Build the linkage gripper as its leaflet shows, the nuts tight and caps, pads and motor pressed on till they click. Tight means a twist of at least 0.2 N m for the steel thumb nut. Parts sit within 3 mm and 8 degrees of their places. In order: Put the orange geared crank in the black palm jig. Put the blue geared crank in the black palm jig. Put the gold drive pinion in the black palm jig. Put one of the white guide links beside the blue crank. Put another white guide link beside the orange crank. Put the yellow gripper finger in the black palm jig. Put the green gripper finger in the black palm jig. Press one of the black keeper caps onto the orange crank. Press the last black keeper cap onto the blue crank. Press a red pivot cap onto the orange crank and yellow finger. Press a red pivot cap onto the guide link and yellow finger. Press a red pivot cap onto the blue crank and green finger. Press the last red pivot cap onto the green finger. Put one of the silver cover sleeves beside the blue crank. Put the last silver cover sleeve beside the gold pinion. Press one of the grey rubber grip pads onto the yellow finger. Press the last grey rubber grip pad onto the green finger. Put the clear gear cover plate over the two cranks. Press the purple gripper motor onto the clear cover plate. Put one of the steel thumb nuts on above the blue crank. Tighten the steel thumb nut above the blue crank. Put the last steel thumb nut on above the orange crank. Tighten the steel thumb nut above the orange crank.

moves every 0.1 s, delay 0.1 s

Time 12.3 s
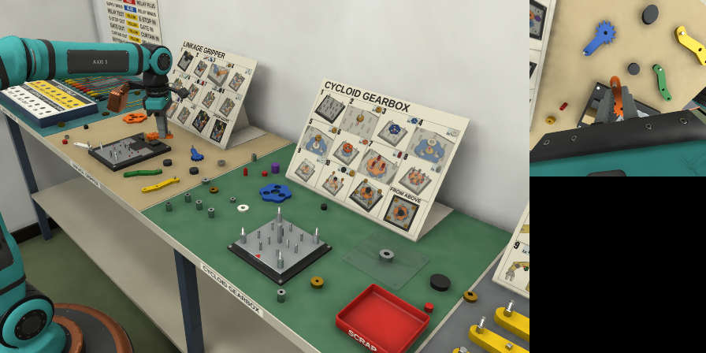C529 R411641564501600499491500400015

R449500496501501501500
R456499496
R465501497
R473502498
R483505499
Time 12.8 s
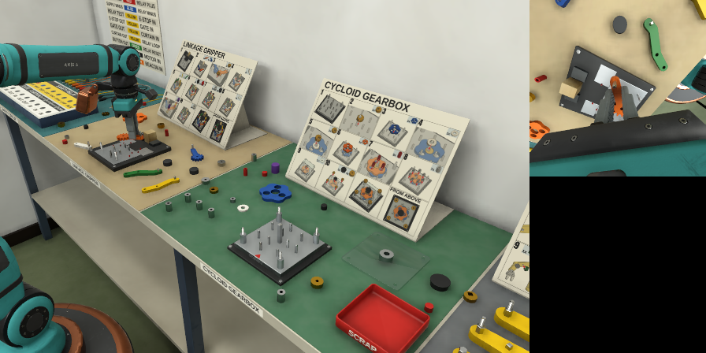C529 R392642563501600500490500400015

R491506499
R497505499
R499504499
R500503499
hold
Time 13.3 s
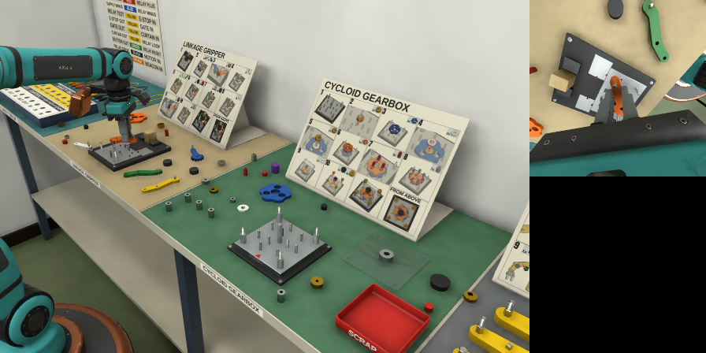C529 R389644563500600500490500400015

R500501499
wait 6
R500499499
hold
hold
R500505501
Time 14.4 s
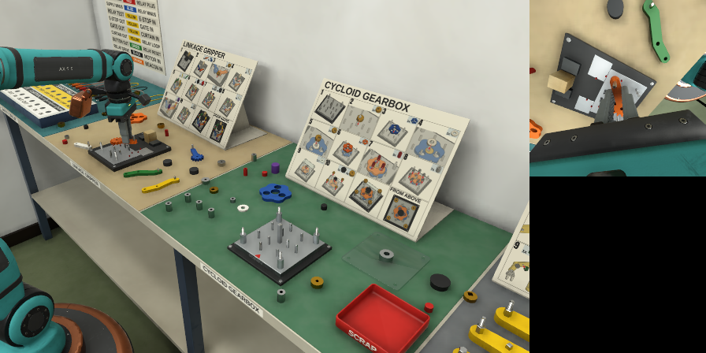C529 R389645563500600500490500400015

R501511502
R501514502
R500512501
R500508499
hold
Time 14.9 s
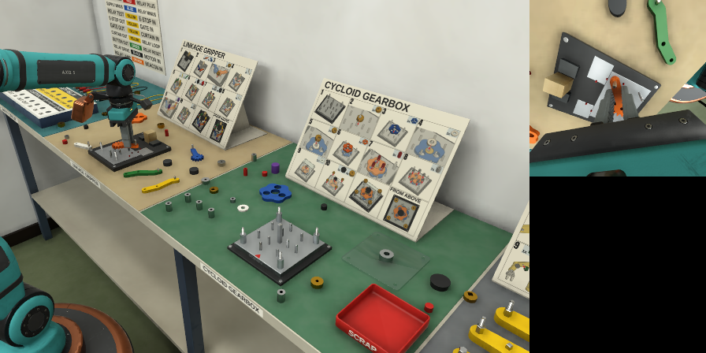C529 R389650564500600500490500400015

R500502499
hold
hold
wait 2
R499501499
R499503499
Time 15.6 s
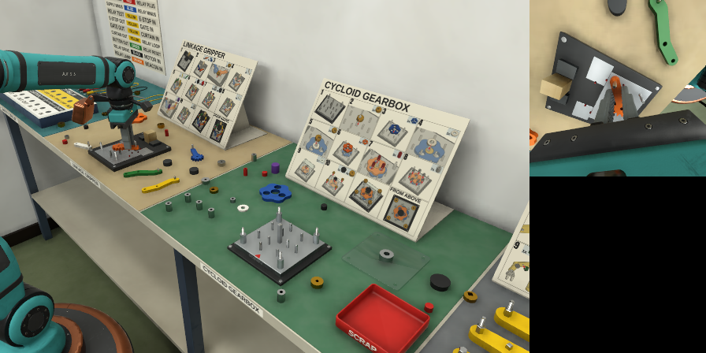C529 R389651564500600500490500400015

R499505499
R500506499
R500506500
R500506500
R500506500
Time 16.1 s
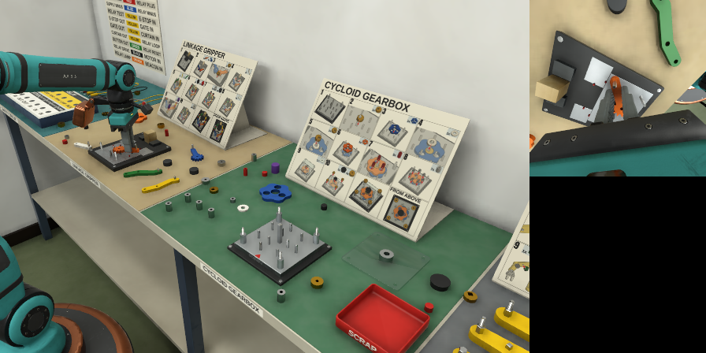C529 R389653564500600500490500400015

R499506499
R499506499
R499505499
R500503499
hold
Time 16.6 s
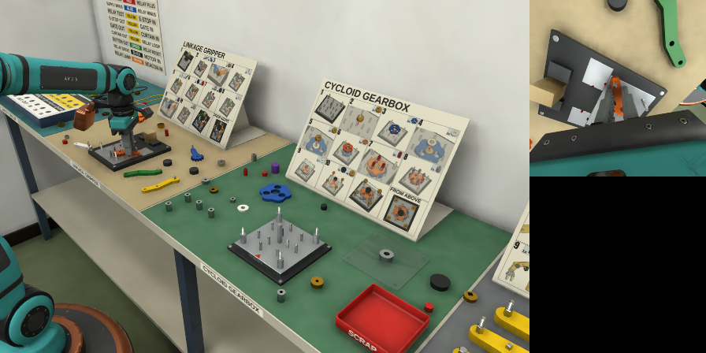C529 R389656564500600500490500400015

hold
R500500499500500499514
R499500499500500499505
hold
hold
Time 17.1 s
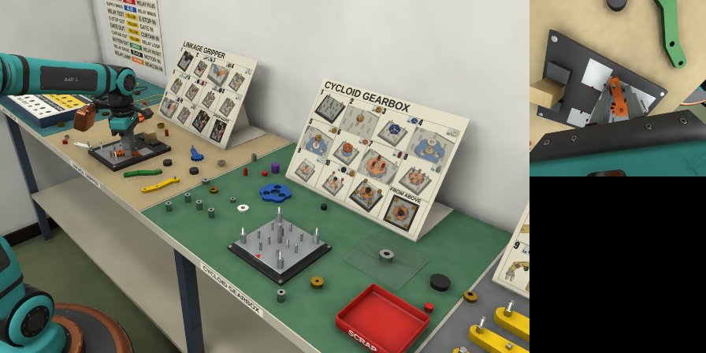C529 R389656564501600500490500400025

hold
R499499500500500500491
R499496500
R499491500
R499483500
R499473500
R507470500501505500504
R520470502500513500500
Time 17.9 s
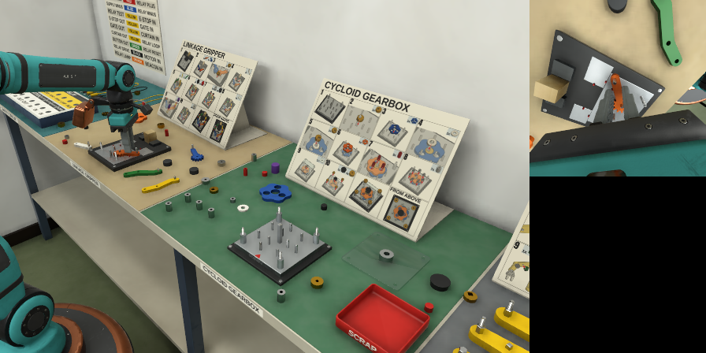C529 R389651564501600500490500400016

R538475504500524500500
R556483507500536500500
R567490508500543500500
R572496508500546500500
R569498507500544500500
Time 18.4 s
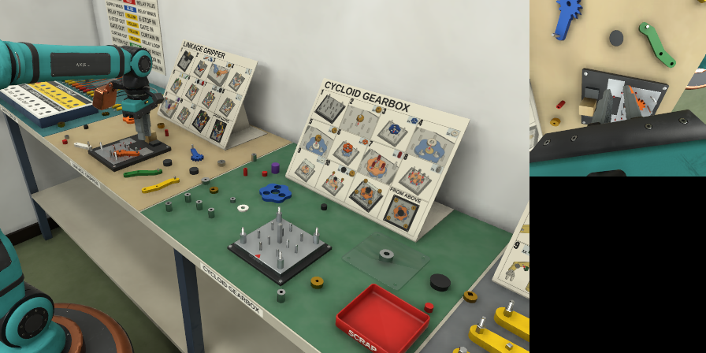C529 R408643566500600500450500413020

R564500507500541499500
R556502506500536499500
R548504506500531499500
R538508504500525499500
R527512503500518499500
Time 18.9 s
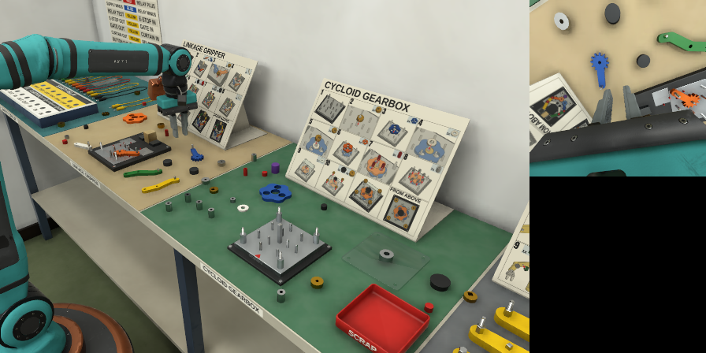C529 R432644569499600500413499451020

R517514501500511499500
R507513501
R502509500
R500506500
hold
